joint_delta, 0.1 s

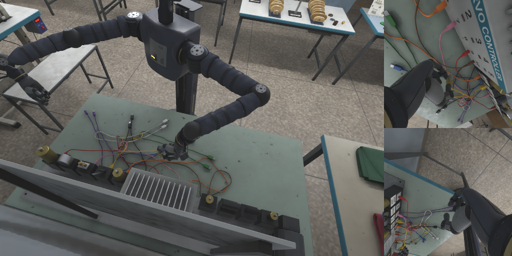R joints 86 29 -81 28 -66 98 -103, 657 -243 153, -24 91 -34, 9 -33 -94, 10, tips 18 29 107, 18 65 108, 6 43 74, -10 41 66, -22 40 59. L joints 78 92 -87 115 100 -53 139, 471 354 117, 54 -75 -39, 14 -38 91, 4, tips 17 -33 107, 18 -60 109, 7 -45 63, -11 -43 56, -22 -42 51. Torso joints 658. Base. Camera 683 678 862, -46 -34 -82, -65 76 5

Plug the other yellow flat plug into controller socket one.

R500501500504500499502501t500500499i500501500m500500500r500500500l500500500 L501509503497513493481496t502480487i504519487r500500500l500500500 B500500500
